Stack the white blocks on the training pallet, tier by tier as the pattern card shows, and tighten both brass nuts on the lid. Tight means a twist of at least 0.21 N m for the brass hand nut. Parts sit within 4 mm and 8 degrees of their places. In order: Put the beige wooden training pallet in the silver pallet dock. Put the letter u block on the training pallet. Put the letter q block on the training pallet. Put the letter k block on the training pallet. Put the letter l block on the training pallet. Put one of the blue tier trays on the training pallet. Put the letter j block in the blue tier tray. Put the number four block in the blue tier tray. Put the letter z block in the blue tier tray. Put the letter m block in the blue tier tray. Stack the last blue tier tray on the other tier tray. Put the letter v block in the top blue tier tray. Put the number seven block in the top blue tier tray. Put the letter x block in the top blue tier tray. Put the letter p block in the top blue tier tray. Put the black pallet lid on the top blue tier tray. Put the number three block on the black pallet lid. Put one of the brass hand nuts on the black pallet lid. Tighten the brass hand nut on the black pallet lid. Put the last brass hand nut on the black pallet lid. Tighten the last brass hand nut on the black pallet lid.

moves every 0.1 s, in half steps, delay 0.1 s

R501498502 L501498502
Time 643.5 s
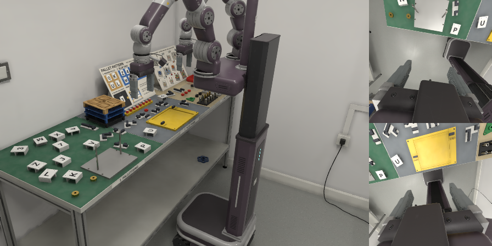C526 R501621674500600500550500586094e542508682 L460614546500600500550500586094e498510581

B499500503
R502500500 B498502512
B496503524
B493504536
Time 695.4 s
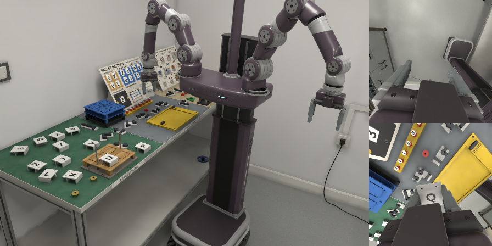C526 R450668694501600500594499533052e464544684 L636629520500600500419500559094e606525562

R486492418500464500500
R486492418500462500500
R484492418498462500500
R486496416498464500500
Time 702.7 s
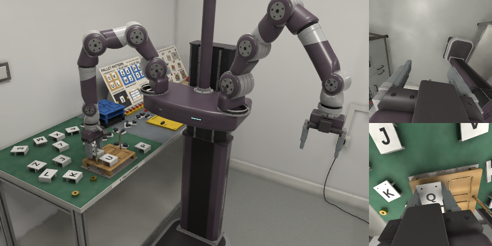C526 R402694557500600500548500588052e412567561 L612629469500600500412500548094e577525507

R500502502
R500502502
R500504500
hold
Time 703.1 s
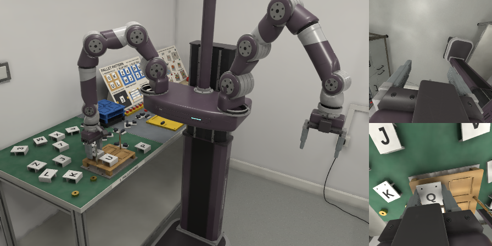C526 R402694557500600500548500588052e412568561 L612629469500600500412500548094e577525507

R500502500
R501502502
R501502502
R500502502
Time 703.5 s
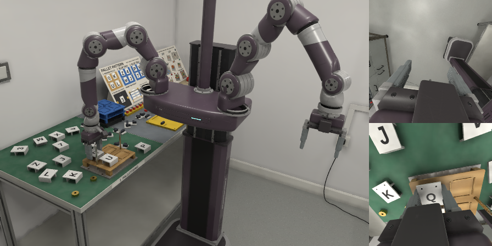C526 R402695557500600500548500588052e412569561 L612629469500600500412500548094e577525507

hold
R500502500
hold
hold
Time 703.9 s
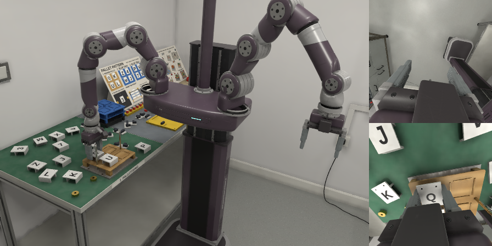C526 R402696557500600500548500588052e411569561 L612629469500600500412500548094e577525507

hold
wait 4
R500498502500500500515
R500498502500500500510
R500500500
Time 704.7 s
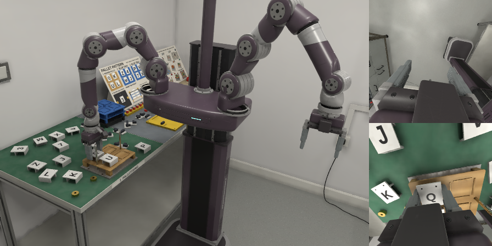C526 R402696557501600500548500588063e411569561 L612629469500600500412500548094e577525507

hold
hold
R500494502
R500490502
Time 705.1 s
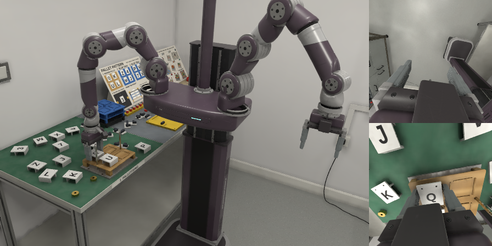C526 R402696557500600500548500588062e411569561 L612629469500600500412500548094e577525507

R500480502
R500468500
R500454500
R500448502
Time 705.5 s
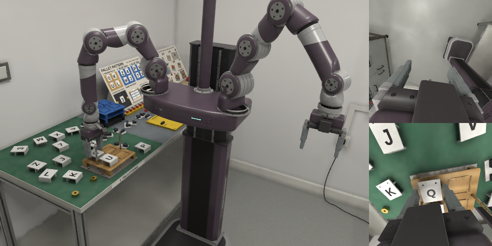C526 R402690557500600500548500588062e412565561 L612629469500600500412500548094e577525507

R500448502
R500456502
R500468502
R500480502
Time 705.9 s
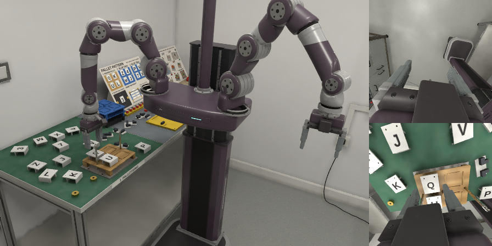C526 R402680557500600500548500588062e416555562 L612629469500600500412500548094e577525507

R500490500
hold
hold
R500500502
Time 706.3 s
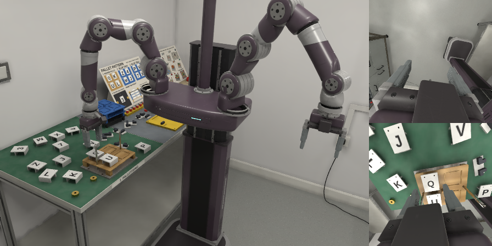C526 R402678557500600500548500588062e417553563 L612629469500600500412500548094e577525507

R500500502500500500506
R499498498
R494498490
R487498476
R481498462
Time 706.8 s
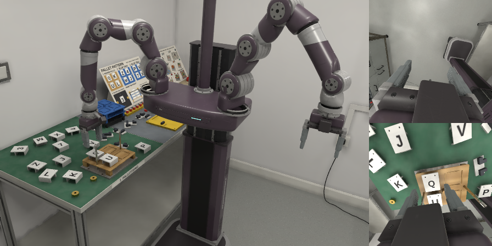C526 R401678556500600500548500588068e417553562 L612629469500600500412500548094e577525507

R470500447500494500500
R463500435500486500500
R457506423498478500500
R455518418498474501500
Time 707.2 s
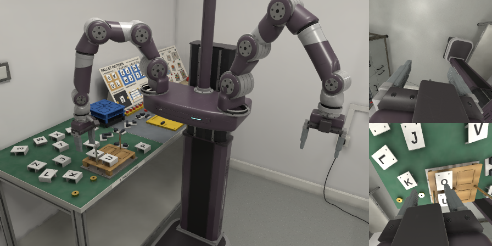C526 R395678545500600501543499590068e416555555 L612629469500600500412500548094e577525507

R458538430498474501500
R468558449498476500500
R481566468498482500500
R492560483
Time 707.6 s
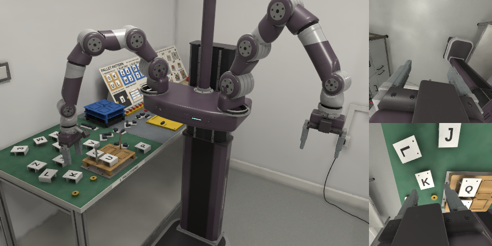C526 R386688530501600500525499597068e411570545 L612629469500600500412500548094e577525507

R500550494498496501500
R500540498
R500532500500500502500
R501528502
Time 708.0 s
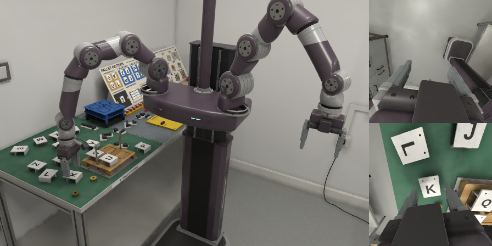C526 R385699528501600500522500598068e409578543 L612629469500600500412500548094e577525507

R501524502
R500518502
R500512502
R500506502
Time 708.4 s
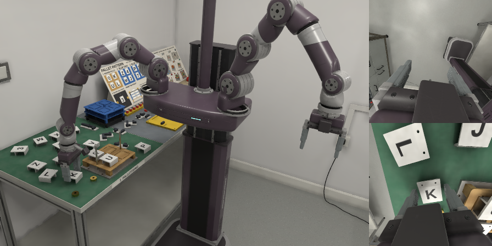C526 R385703528500600500522500598068e408582542 L612629469500600500412500548094e577525507

hold
R502500500
R502500500500500500460
R500500502500500500460
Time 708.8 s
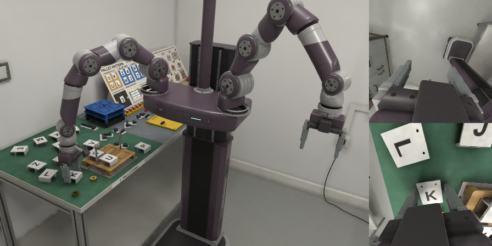C526 R385704528500600500522500598068e408582542 L612629469500600500412500548094e577525507

R500498502500500500490
R500498502500500500490
R501498502500500500490
hold
hold
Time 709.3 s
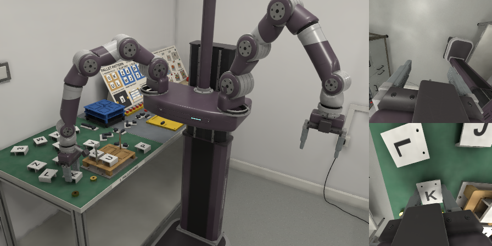C526 R385704528500600500522500598052e408583542 L612629469500600500412500548094e577525507

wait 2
R500496502
R500492502
R500484502
R500476500
R500466500
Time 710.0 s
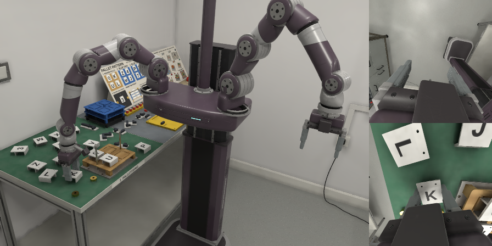C526 R385702528500600500522500598052e408580542 L612629469500600500412500548094e577525507

R500456502
R501440504
R503430511500502500500
R511424532500508500500
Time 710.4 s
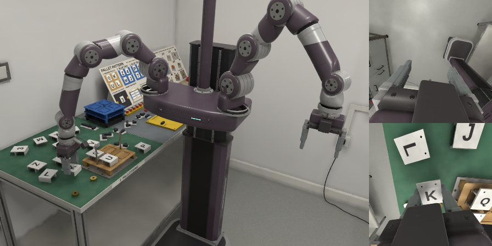C526 R385693528500600500522500598052e410573544 L612629469500600500412500548094e577525507

R517426554500514498500
R527448575500518498500
R533472591500518498500
R539488599500518498500
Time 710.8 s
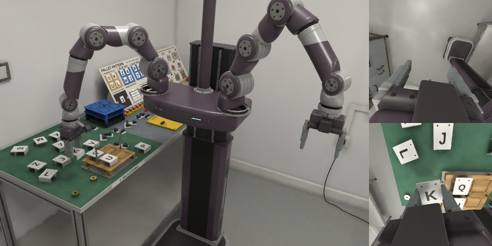C526 R389679538500600499530501595052e414558552 L612629469500600500412500548094e577525507

R543494598502518499500
R553498592502518499500
R559500587502516500500
R562506582502512500500
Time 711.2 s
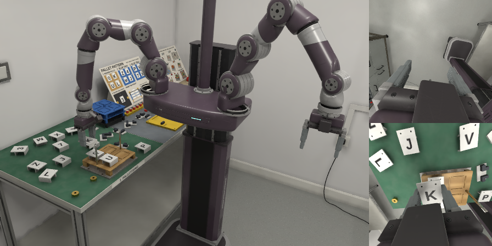C526 R398677557500600499543501590052e416553564 L612629469500600500412500548094e577525507

R560514575500508498500e516506550 Le502500500
R545530557500504498500e522528543 Le500498500
R528546536e520546528 Le500498500
R515550516
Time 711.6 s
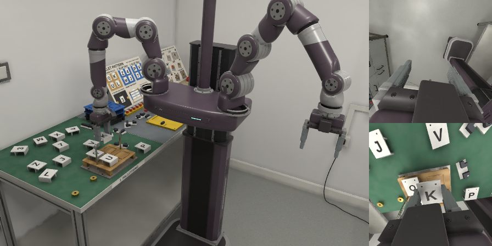C526 R410680572500600500549500587052e420554574 L612629470500600500412500548094e577525507

R505542505e503542505 Le500500498
R501532502
R502522500
R502514500
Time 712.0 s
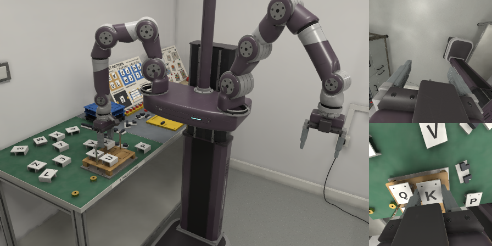C526 R412690574501600500549500587052e421563575 L612629469500600500412500548094e577525507

R500508502
hold
hold
R500500500
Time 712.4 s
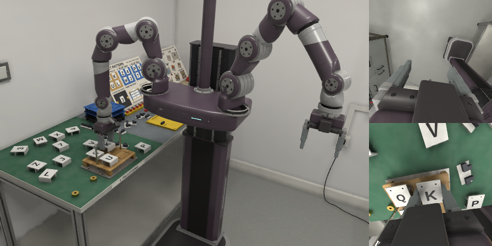C526 R412692575500600500549500587052e422566576 L612629469500600500412500548094e577525507

hold
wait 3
R500502502500498500500
hold
R500502502
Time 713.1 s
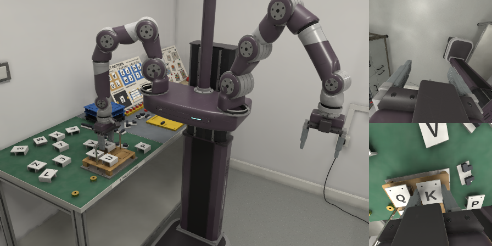C526 R412693575500600500548500588052e422566576 L612629469500600500412500548094e577525507

R500504500
R500504500
R500504500
R500502502
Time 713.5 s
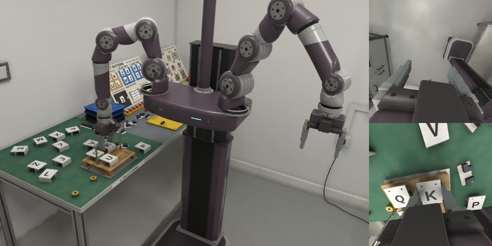C526 R412694575500600500548500588052e421567576 L612629469500600500412500548094e577525507

R501502502
R500502500
R500504500
hold
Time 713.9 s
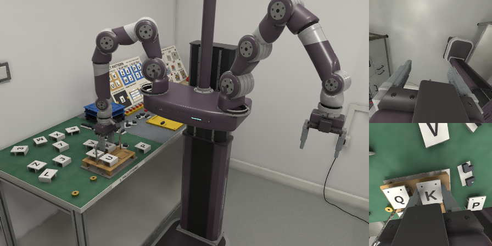C526 R412694575500600500548500588052e421568576 L612629469500600500412500548094e577525507

R500502502
R500502500
R500500500
hold
hold
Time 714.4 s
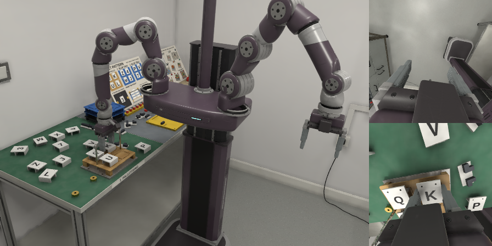C526 R412694575500600500548500588052e421568576 L612629469500600500412500548094e577525507

hold
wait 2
R500500502500500500514
R498500500500500500510
R498498500
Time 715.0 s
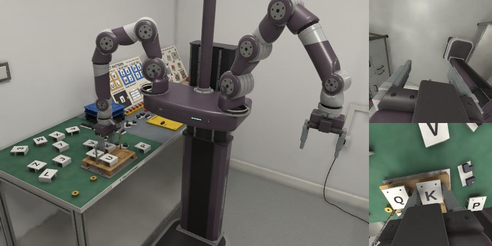C526 R412694575500600500548500588066e421568576 L612629469500600500412500548094e577525507

R500494500
R500488502
R500476502
R500464502
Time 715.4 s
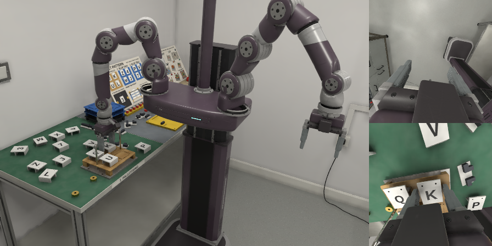C526 R412693575500600500548500588062e421567576 L612629469500600500412500548094e577525507

R502454500e504456501 Le498500500
R502448500
R500450502
R500458502
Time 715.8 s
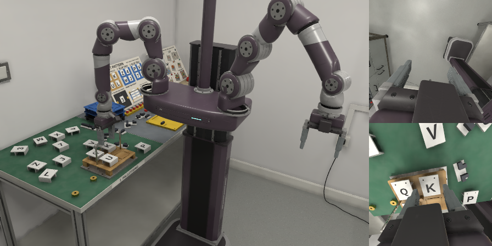C526 R412683575500600500548500588062e425555576 L612629469500600500412500548094e577525507

R500472500
R498482500
hold
hold
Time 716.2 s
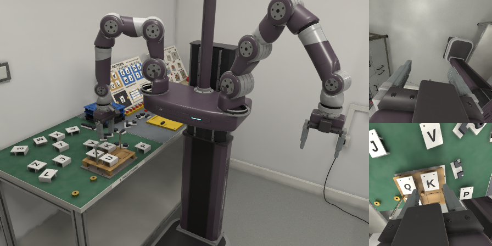C526 R412677575500600500548500588062e427551576 L612629469500600500412500548094e577525507

hold
R495500497500500500506
R486498488
R475500475
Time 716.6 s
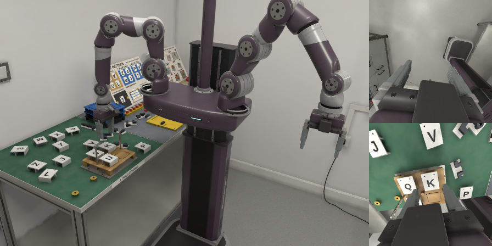C526 R412677574500600500548500588066e427552576 L612629469500600500412500548094e577525507

R463502466500504500500
R453502457498514500500
R447500449498524500500
R451500450500530500500
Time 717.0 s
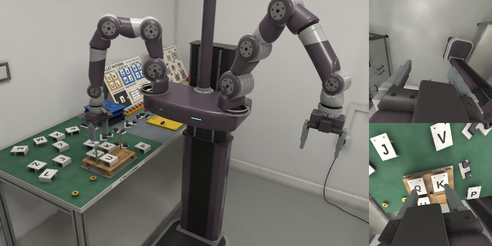C526 R404677568500600500552500586068e424553571 L612629469500600500412500548094e577525507

R457502456500534502500
R458500461498536501500
R460500463498536500500
R460500463500536500500
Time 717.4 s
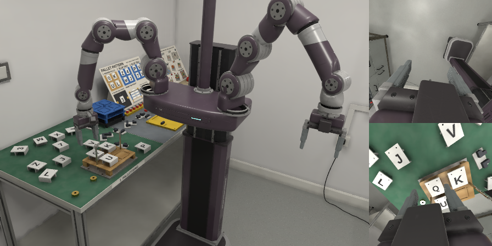C526 R394678558500600500571500571068e420556566 L612629469500600500412500548094e577525507

R460502463500536502500
R462502462500536502500
R462500464498536500500
R460500463498536500500
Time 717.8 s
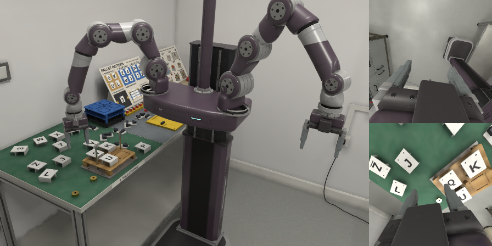C526 R385678549501600500589499546068e415560560 L612629469500600500412500548094e577525507

R460500463500536502500
R460500463500534502500
R460500463500534502500
R462500464500536502500
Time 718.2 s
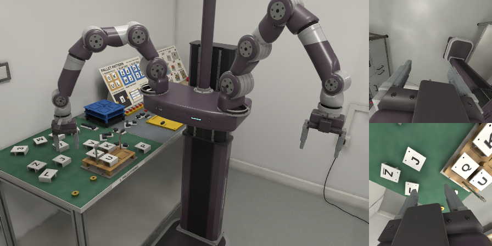C526 R377678542501600500597499524068e412563557 L612629469500600500412500548094e577525507

R460502461498536500500
R457508458498534500500
R452516453500532502500
R454538455500522502500
